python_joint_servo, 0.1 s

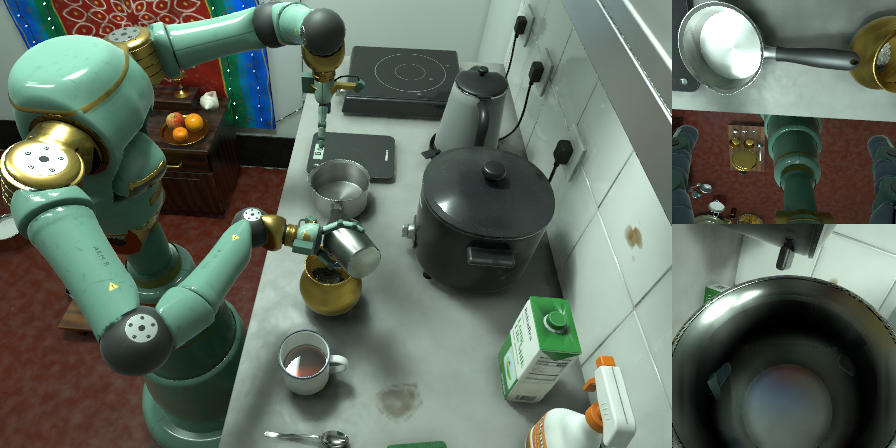R joints 66 48 -88 122 -17 -75 72, 474 -125 1111, 99 -2 -15, 15 37 92, 56, tips 0 -33 96, 0 33 97. L joints 96 28 -71 92 -85 111 -24, 403 72 1207, 0 0 -100, 0 -100 0, 83, tips 0 50 96, 0 -49 97. Torso joints 497. Camera 493 -607 1720, -7 66 -75, 99 10 0
right.servo_j([1.151, 0.842, -1.541, 2.122, -0.290, -1.310, 1.259])
right.gripper.move(0.056)
right.move_thumb(0.000, -0.033, 0.096)
right.move_index(0.000, 0.033, 0.097)
left.servo_j([1.683, 0.491, -1.245, 1.605, -1.485, 1.931, -0.428])
left.gripper.move(0.083)
left.move_thumb(0.000, 0.050, 0.096)
left.move_index(0.000, -0.049, 0.097)
torso.move(0.497)

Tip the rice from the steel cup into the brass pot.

right.servo_j([1.119, 0.849, -1.430, 2.059, -0.199, -1.227, 1.432])
right.gripper.move(0.041)
right.move_thumb(0.000, -0.003, 0.089)
right.move_index(0.000, -0.011, 0.079)
